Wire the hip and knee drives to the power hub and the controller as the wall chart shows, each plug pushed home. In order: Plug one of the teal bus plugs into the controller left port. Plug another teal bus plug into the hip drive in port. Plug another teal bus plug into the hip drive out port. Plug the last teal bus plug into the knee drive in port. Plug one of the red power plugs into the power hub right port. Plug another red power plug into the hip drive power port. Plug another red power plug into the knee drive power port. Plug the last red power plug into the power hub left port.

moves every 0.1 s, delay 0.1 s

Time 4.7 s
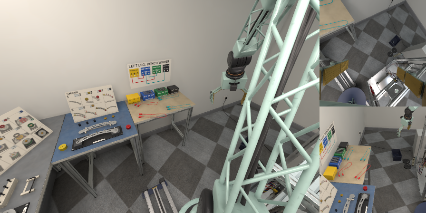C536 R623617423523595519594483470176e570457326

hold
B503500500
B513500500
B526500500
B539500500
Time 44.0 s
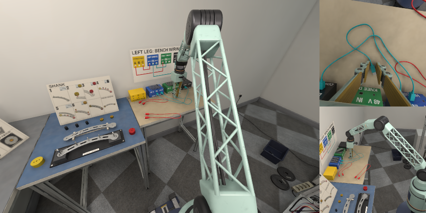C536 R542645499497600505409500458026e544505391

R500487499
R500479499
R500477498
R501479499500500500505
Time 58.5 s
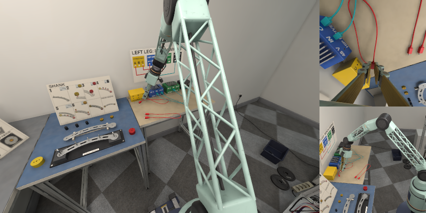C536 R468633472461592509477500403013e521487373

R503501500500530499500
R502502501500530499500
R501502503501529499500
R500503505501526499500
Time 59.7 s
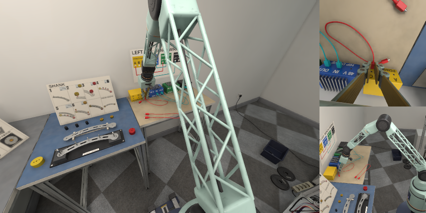C536 R466639481483592535410500457013e509484366

hold
hold
R500501503
R498501506
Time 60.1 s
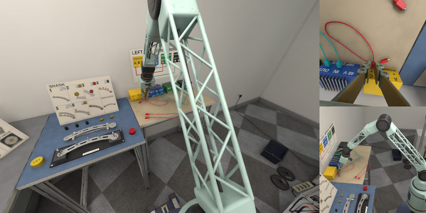C536 R466639481483592536409500458013e509484366

R497501507
R497500506
R498500506
R498500506
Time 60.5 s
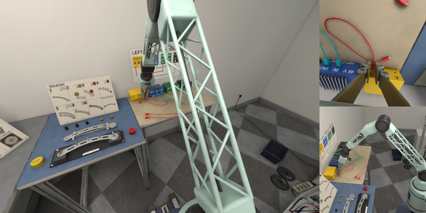C536 R465639484483592536409500458013e508485368

R497501508
R496501508
R496501509
R495501510
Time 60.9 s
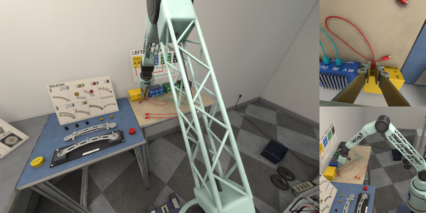C536 R464639485484592535409500458013e508486369

R496501509
hold
hold
R498501505502500500518
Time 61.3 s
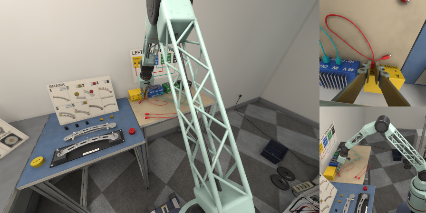C536 R464639486483592535409499458013e507487370

R499501504502500500500
R500502501
R500500499502499501500
R502493494501495500500
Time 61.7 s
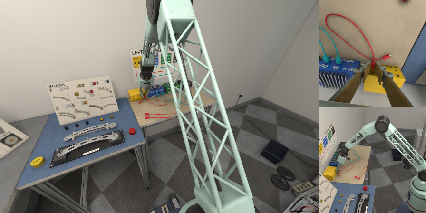C536 R464639486483592536409500458029e508487369

R505485489500489499500
R507479486500483498500
R506479485499477498500
R503482487499472497500
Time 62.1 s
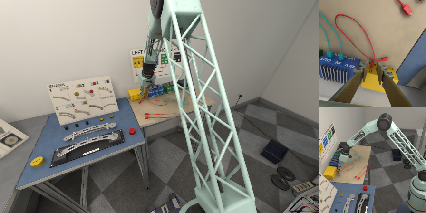C536 R466633482479592533418503442031e511483366

R501485491499470497500
R499491496499469497500
R498494499500468497500
R496497500500468497500
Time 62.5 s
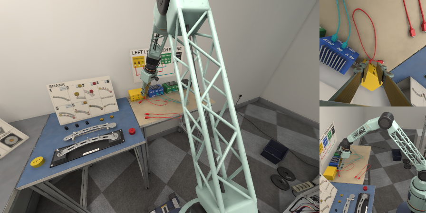C536 R466627479472593523450506414031e515481365

R496498501501468497500
R497498501502468498500
R497497501502468498500
R497498501502469498500
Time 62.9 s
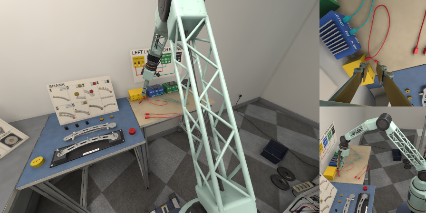C536 R465626479469594512494510401031e516485370

R496498501502469498500
R496499501503469499500
R496500501503469500500
R496501501503469500500
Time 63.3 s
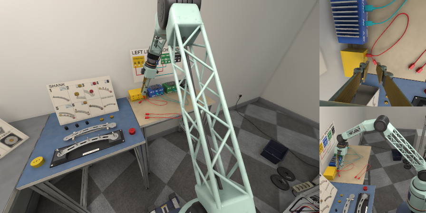C536 R464625479469595501538514409031e516490375

R496503500503469500500
R495509500503471500500
R495514499503473501500
R494519498502479501500
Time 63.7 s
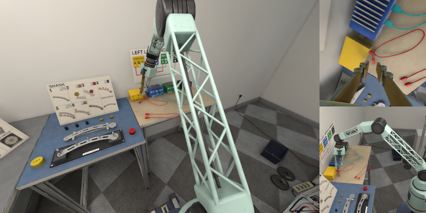C536 R462626479470595493570517430031e514496381

R494519499502486501500
R497512498501493500500
R499505499
hold
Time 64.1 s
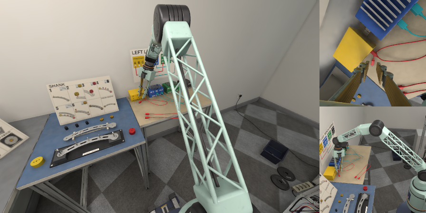C536 R460633478472595489584519449031e512502385

hold
R498507500500500500489
R496514499
R494522498500501500500
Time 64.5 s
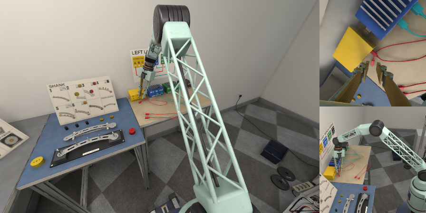C536 R460634479472595489584519449031e511502385

R494523497
R495520498
R496515499
R497510498
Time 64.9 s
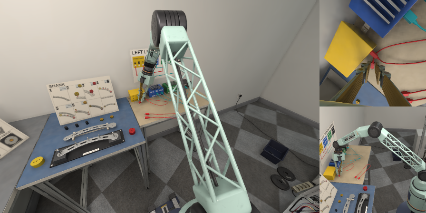C536 R457643478472595489583519448020e509505387

R497508498
R498505499
hold
hold
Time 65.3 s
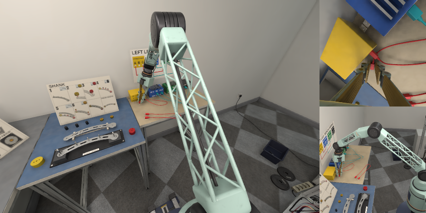C536 R456646477472595489583519448020e508506388

R500501500500501500480
hold
hold
hold
hold
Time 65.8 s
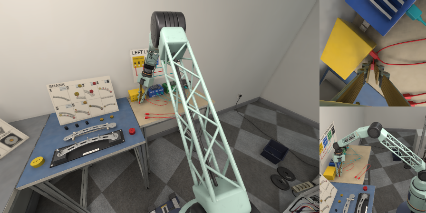C536 R456646477471595489583519447014e508506388

hold
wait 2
R502492497500504500500
R504482493500509500500
R508472490499517499500
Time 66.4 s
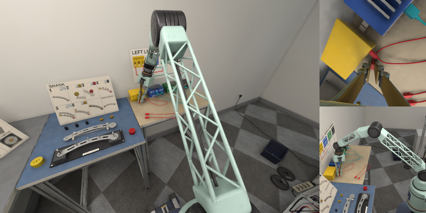C536 R457644476471595490581519444013e509505387

R511471490498523498500
R515476493497526498500
R517482498497528498500
R519490502497529498500
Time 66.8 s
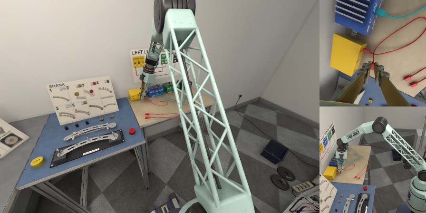C536 R462634473470596498558517421013e513493378

R520494505497529498500
R520497506497529498500
R519498507497530498500
R519501506498530499500
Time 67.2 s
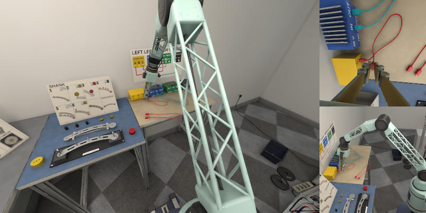C536 R470631475473596506520511403013e516488373

R519502507498530500500
R519501507498530500500
R519502507498530500500
R519502506498530500500
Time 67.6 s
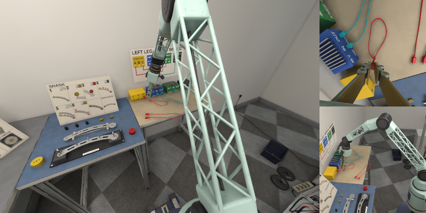C536 R478632478476596513477508403013e519485371

R518504506498529500500
R516504507498529501500
R515505509498530501500
R513506511498530501500
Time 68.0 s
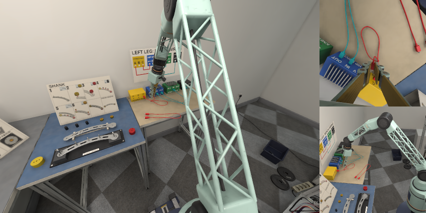C536 R485633481481596519439503421013e521484370

R510508514499528501500
R504510517499523501500
R499509518500518500500
R495507517500512500500
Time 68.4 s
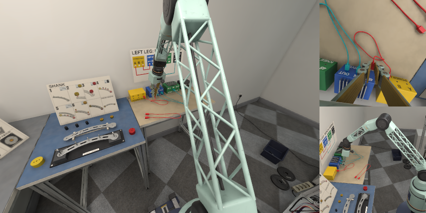C536 R488636486486596522416500446013e520487373

R494507513501508500500
hold
R499501502
R500499500
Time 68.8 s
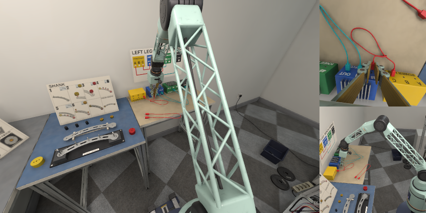C536 R486639491489597523410500457013e518491376

hold
hold
hold
R499500503
R498500505
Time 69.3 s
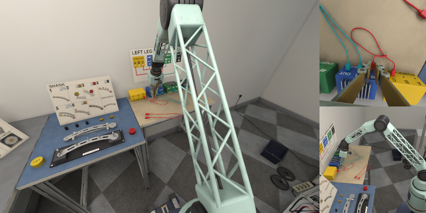C536 R486639491489596524410500457013e518491376

R498501506
R498501506
R497500506
R497500506
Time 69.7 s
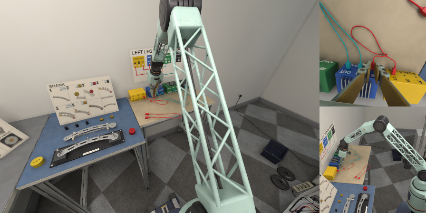C536 R485639493489597524410500457013e517492378

R496501508
R496501508
R495501509
R494501510
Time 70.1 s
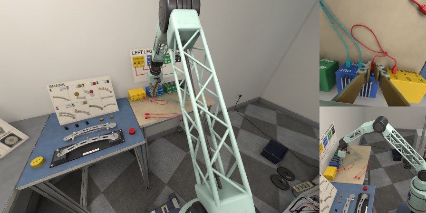C536 R485639495489597522410500457013e517494379

hold
R496501507502500501500
hold
hold
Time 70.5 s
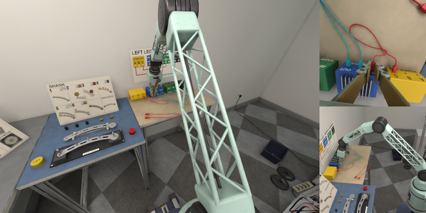C536 R484639496490597522409500458013e516495380

R497501505502500501518
R498501504
R499502500502499501500
R500500499
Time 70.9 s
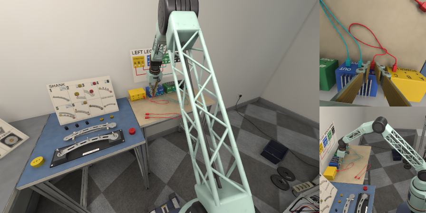C536 R484639496490597522409500458026e516495380

R503492494502496501500
R506482488502492501500
R508471475504485503500
R508471465505480504500
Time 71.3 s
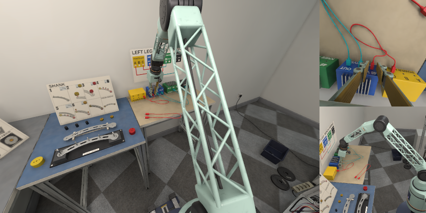C536 R485635494487596525412500453031e518490376

R507477457505479504500
R505485455503479504500
R504492454502479505500
R503494454502479506500
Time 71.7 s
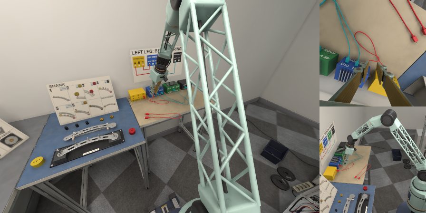C536 R488626478475593528428502430031e526476362

R503497455502480506500
R502500455501479506500
R503501454500478506500
R503503452500476507500
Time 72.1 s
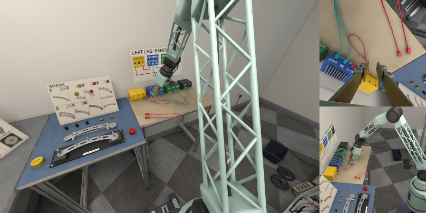C536 R489624462463590525448502415031e533469353

R502506449500474508500
R499511453499474508500
R494517460498475508500
R491521473498479507500
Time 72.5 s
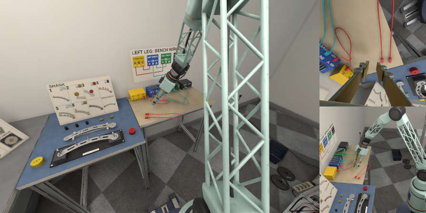C536 R490627440448585512482502402031e539467351

R490522487498485505500
R493514496498491503500
R496507500
hold
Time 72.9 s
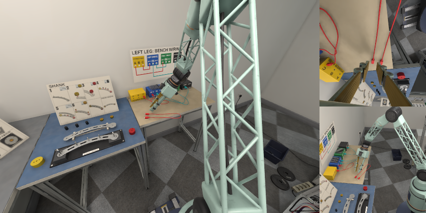C536 R487634432441581499504501400031e540474359

hold
R495508500
R490516499
R485523499
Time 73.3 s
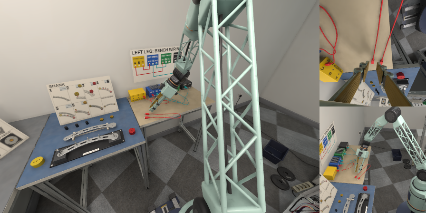C536 R486635433441581497505500400031e539475361

R484522499500500500500
R486518500
R490514500
R495507500
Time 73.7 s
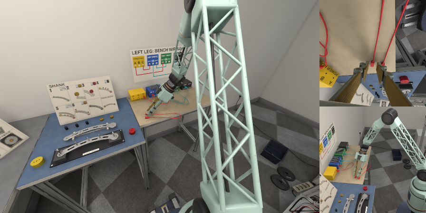C536 R481643432441581497505500400031e535479367

R498502499500500500500
R500500500
R500500500500500500469
hold
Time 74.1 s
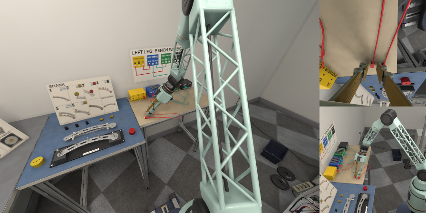C536 R479646432441581497505500400031e534480368

hold
hold
hold
hold
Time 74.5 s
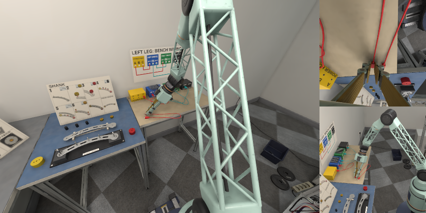C536 R479646432441581497505500400013e534481368

hold
hold
R500488501500504500500
R502476503500509500500
R511466512501515500500
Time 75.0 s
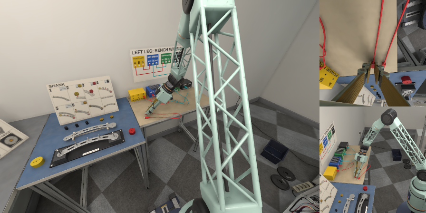C536 R479643432441581498502499400013e535480367

R520467524500519500500
R530475537500520501500
R537486546500519501500
R541495550501519501500
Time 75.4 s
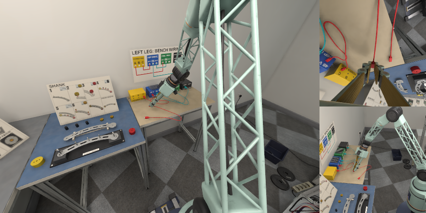C536 R488631444442581514476499403013e539472357

R542497551501519500500
R541498551502520499500
R541500550502520499500
R541502550502520499500
